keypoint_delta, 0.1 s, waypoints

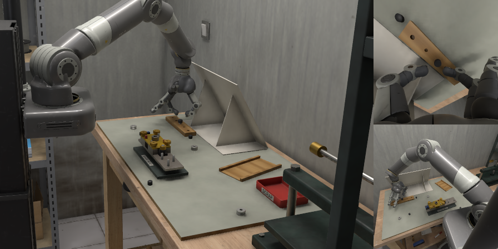R -4 638 2025, 0 100 0, -91 0 42, 31, tips 0 -29 158, 30 122 160, 0 26 160, -30 124 157. Base. Camera 707, 1 32 95, 100 -3 0

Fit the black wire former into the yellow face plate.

R496506500496499502505499498t500500500i500504496m500500500r500500500 B500500500
